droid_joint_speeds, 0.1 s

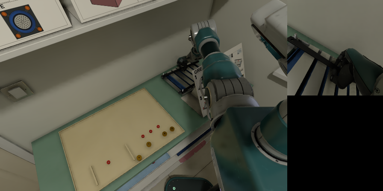R joints -6 95 -97 58 -90 -28 -106, 64 -802 882, 0 0 -100, 49 -87 0, 5, tips 17 33 106, 18 60 108, 6 45 63, -10 42 56, -22 42 51. Torso joints 811. Base. Camera 259 112 1649, 8 -65 -76, -100 -4 -7

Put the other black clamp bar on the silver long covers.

[0.00, 0.04, 0.00, 0.07, 0.05, 0.00, -0.06, 1.00, 0.000, 0.000, 0.000, 0.000, 0.000, 0.000, 0.000, 0.000, 0.000, 0.000, 0.000, 0.000, 0.000, 0.000, 0.000, 0.000, 0.000, 0.000, 0.00]
